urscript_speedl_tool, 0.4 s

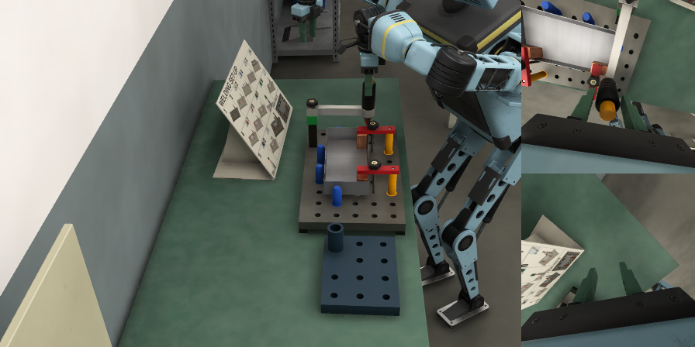R 93 928 2056, 0 100 0, 68 0 74, 40. L 244 922 1662, 0 100 0, 11 0 99, 46. Base. Camera 1165, -4 59 81, 100 7 0

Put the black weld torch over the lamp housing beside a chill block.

speedl(in_tool([0.000, 0.000, 0.000, 0.00, 0.00, 0.00]), a=5) # right
rq_move(163) # right
speedl(in_tool([0.000, 0.000, -0.035, 0.00, 0.00, 0.00]), a=5) # left
rq_move(135) # left
set_base([0.000, 0.000, 0.000])
